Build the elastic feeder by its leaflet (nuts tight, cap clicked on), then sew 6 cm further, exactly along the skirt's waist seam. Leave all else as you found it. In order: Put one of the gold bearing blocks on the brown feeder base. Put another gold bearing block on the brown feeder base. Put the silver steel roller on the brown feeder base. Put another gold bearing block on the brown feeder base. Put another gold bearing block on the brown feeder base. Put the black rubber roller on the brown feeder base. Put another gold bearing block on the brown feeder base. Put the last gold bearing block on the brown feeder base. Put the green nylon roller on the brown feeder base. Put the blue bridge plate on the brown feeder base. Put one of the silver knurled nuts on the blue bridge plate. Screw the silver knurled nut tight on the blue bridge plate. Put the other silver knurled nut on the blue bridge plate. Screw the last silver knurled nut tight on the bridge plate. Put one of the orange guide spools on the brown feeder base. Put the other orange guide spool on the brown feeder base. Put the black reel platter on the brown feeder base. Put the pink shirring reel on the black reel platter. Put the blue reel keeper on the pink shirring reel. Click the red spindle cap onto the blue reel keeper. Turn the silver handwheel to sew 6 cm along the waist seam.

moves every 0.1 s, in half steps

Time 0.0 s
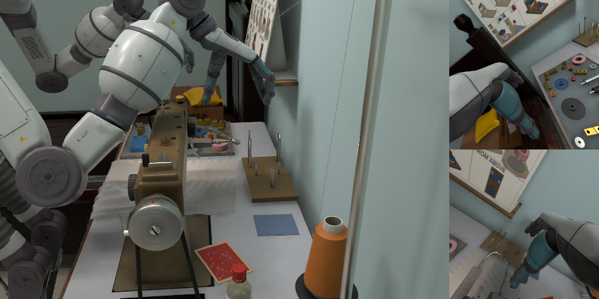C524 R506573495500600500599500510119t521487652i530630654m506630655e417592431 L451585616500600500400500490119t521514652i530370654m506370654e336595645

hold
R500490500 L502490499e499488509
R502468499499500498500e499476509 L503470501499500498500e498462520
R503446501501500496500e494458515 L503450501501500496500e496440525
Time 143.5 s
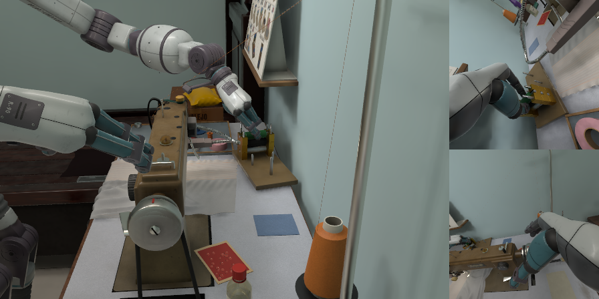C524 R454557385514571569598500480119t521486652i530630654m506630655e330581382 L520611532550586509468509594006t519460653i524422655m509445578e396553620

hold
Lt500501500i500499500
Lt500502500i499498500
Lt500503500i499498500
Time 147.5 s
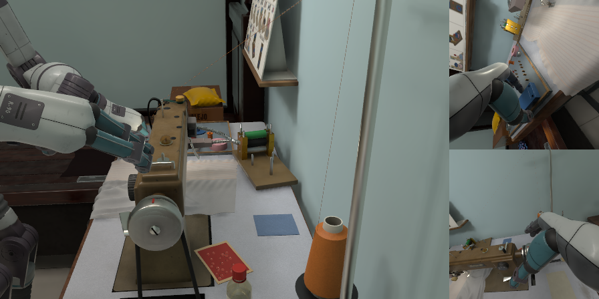C524 R454557385514571569598500480119t521486652i530630654m506630655e330581381 L426627557500583556400502496034t521479653i521405655m509445593e329584617

Lt500498501i500502500
Lt500495500i500505500
Lt500499500i500505500
Li501506500
Lt501501500i501506500
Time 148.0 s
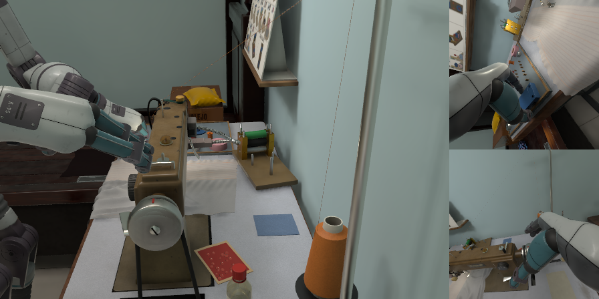C524 R454557385514571569598500480119t521486652i530630654m506630655e330581381 L426627557500583556400502497030t521478653i522410655m509445593e329584617

Li501506500
Lt501496499i501503499
Lt501493499i501505499m500500498
Lt501492500i501506499m500500496
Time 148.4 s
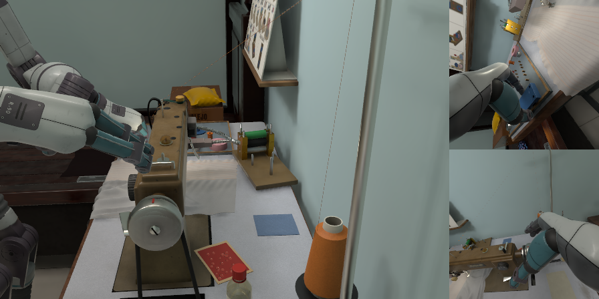C524 R454558385514571569598500480119t521486652i530630654m506630655e330581382 L426627557500583556400502497027t521477653i523413655m509445592e329584617

Lt501493500i501507499
Lt501492499i501508498m500500496
Lt501491498i501510498m500500496
Lt501490498i501511498m500500496
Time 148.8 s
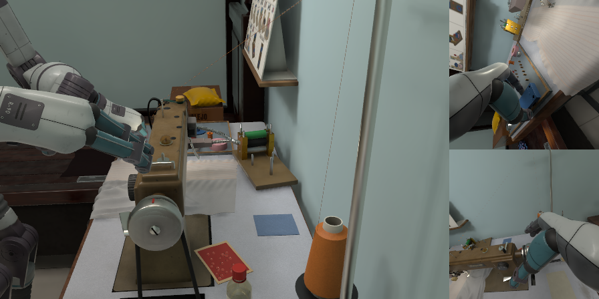C524 R454558385514571569598500480119t521486652i530630654m506630655e330581382 L426627557500583556400502496026t521476653i523414654m509445587e329584617

Lt501489498m500500496
Lt501488499i502512498m500500497
Lt501487498i502513497m500500497
Lt501486498i502514497
Lt501485498m500499498
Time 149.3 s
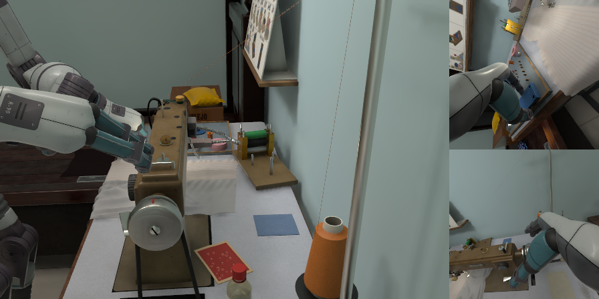C524 R454557385514571569598500480119t521486652i530630654m506630655e330581382 L426627557500583556400502496026t521475653i522414655m509444581e329584617

hold
hold
L506482500t501484497i502515496m500500498
L516460497t501487498i502513497
L546446491499508498500t501492499i501508499e546496499
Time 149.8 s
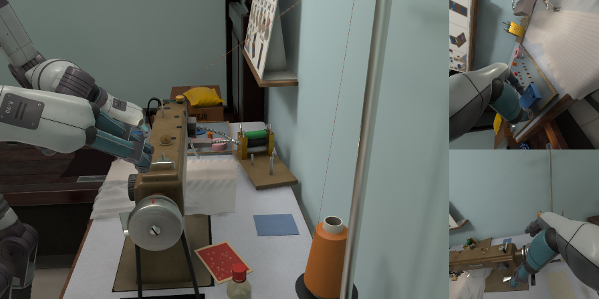C524 R454557385514571569598500480119t521486652i530630654m506630655e330581381 L429621556500583556400502497026t521475653i522414654m509444579e331585616

L576444488502516499500i501507499e568490503
L601446486500532500500t501491498i501509498e577478517
L615450483498548501500t501492499i501508498e577462536
L616458483498556501500t501491499i502510498e576452544
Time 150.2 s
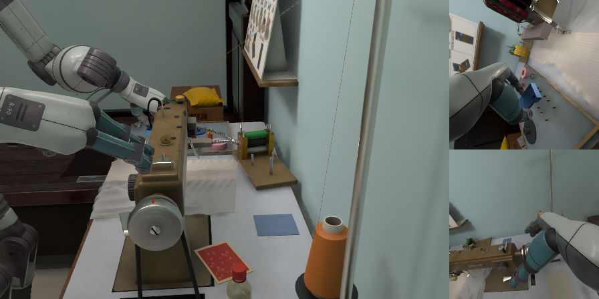C524 R454558385514571569598500480119t521486652i530630654m506630655e329581382 L452610552515582555403502525026t521476653i522414654m509444579e347580619

L619456477498560501500t501489498i502511498e576444544
L616462474498560501500t501487498i502512498e575442541
L617462472497560499500t501485497i501514497e577440536
L619468471496558499500t501484497i502515496e579438529
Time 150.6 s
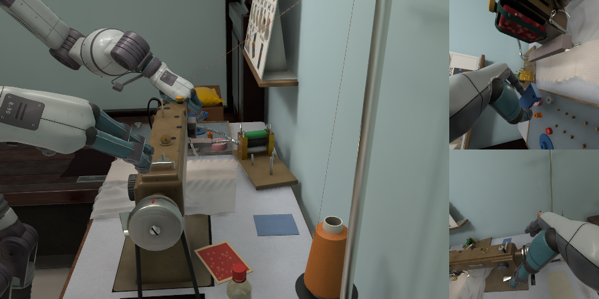C524 R454558385514571569598500480119t521486652i530630654m506630655e329581382 L478602546537582544423500564025t521475653i522414655m509444579e365568627

L626466473496556499500
L627468471496556501500
L622474468496556501500i502515497
L616484468496552501500
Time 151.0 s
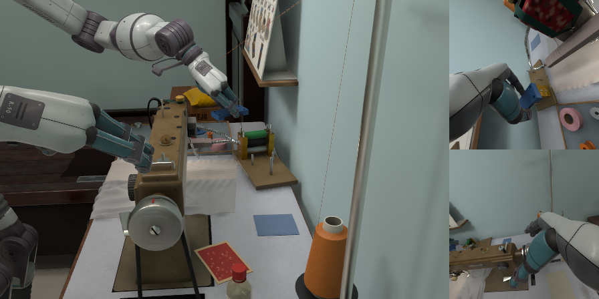C524 R454557385514571569598500480119t521486652i530630654m506630655e329581382 L506596538550583526455500589025t521475653i523414655m509444579e386555627

L602496470496546501500
L576512475496532499500
L549520484496520499500
L522518491
